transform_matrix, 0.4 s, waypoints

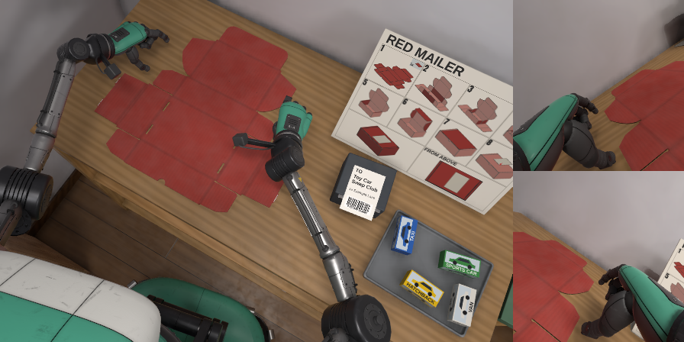R 656 -110 64, 37 17 -91, 93 -2 37, 51, tips 15 2 125, 15 92 126, 6 43 75, -10 40 66, -21 39 59. L 731 264 66, 28 -30 -91, -87 33 -38, 51, tips 15 -2 124, 15 -92 125, 6 -44 75, -10 -40 66, -21 -39 60. Base. Camera 190 -183 960, 33 9 -94, 32 -95 2
right matrix: -0.047 0.929 0.367 0.656 0.985 -0.018 0.170 -0.110 0.164 0.369 -0.915 0.064; gripper: 0.051; thumb: 0.015 0.002 0.125; index: 0.015 0.092 0.126; middle: 0.006 0.043 0.075; ring: -0.010 0.040 0.066; little: -0.021 0.039 0.059
left matrix: -0.411 -0.866 0.285 0.731 -0.897 0.329 -0.295 0.264 0.162 -0.377 -0.912 0.066; gripper: 0.051; thumb: 0.015 -0.002 0.124; index: 0.015 -0.092 0.125; middle: 0.006 -0.044 0.075; ring: -0.010 -0.040 0.066; little: -0.021 -0.039 0.060
base: 0.000 0.000 0.000

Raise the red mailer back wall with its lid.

right matrix: -0.045 0.930 0.365 0.651 0.985 -0.019 0.169 -0.112 0.164 0.367 -0.916 0.044; index: 0.016 0.093 0.126; middle: 0.006 0.043 0.074
left matrix: -0.402 -0.872 0.279 0.726 -0.902 0.324 -0.284 0.263 0.157 -0.366 -0.917 0.046; index: 0.015 -0.093 0.125
